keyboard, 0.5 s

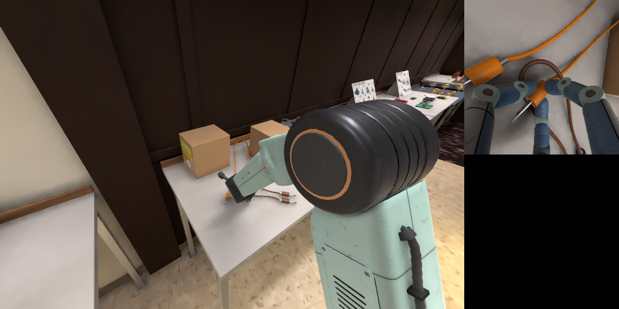R 40 536 537, 5 72 69, 89 -35 30, 15, tips 0 -16 145, 11 7 145, -15 9 145. Base. Camera 564, 0 55 83, 100 0 0

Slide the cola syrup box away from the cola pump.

> d6 f7 w12 q1 x15 thumb -1 2 0 index 2 0 1
